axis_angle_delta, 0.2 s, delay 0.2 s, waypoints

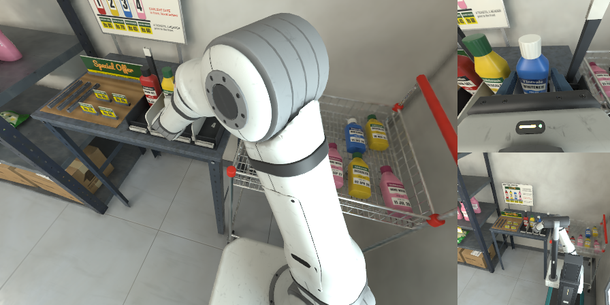R 532 445 975, 95 13 -29, 13 -99 0, 71. Base. Camera -4 170 1413, 59 16 -79, 27 -96 0

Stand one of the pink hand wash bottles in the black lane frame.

position: -5.3 -1.9 1.6
base: 0.0 0.0 0.0
